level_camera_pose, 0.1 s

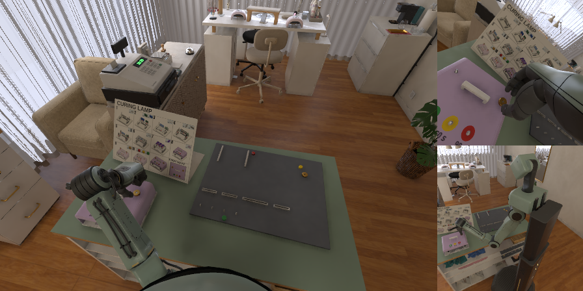R -318 675 436, 0 100 3, 17 -3 99, 33, tips 19 30 148, 31 82 150, 8 82 150, -14 48 79. Base. Camera 816, 0 72 70, 100 0 0
R421669359500600503517497599033t500500500i500500500m500500500r500500500 B500500500

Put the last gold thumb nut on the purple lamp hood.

R423669359500600503517497599037t500496500i500503500m500503500
